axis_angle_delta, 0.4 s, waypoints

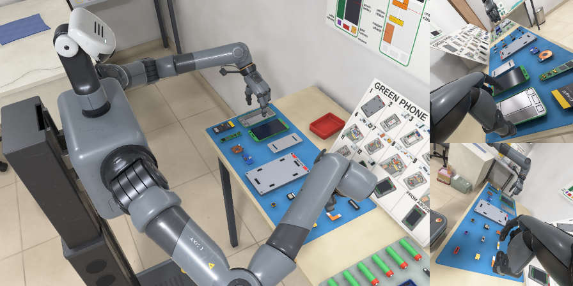R 522 -279 121, 0 1 -100, 23 97 1, 11, tips 17 26 108, 25 64 109, 6 44 74, -13 40 67. L 608 246 53, 0 -2 -100, -25 97 -2, 52, tips 17 0 124, 28 -93 125, 6 -44 75, -13 -41 67. Base. Camera 71 -787 981, 23 69 -69, 91 -41 -11

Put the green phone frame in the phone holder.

right position: 0.0 0.0 -1.0; rotation: -0.08 -0.05 1.00 4.5; gripper: 0.8; thumb: 0.0 0.2 0.0; index: 0.0 0.0 0.0; middle: 0.0 0.0 0.0; ring: 0.0 0.0 0.1
left position: -0.1 0.1 -1.1; rotation: -0.04 -0.01 -1.00 4.4; gripper: 5.2; thumb: 0.0 0.0 0.0; index: 0.0 0.0 0.0; middle: 0.0 0.0 -0.1; ring: 0.0 0.0 0.0
base: 0.0 0.0 0.0
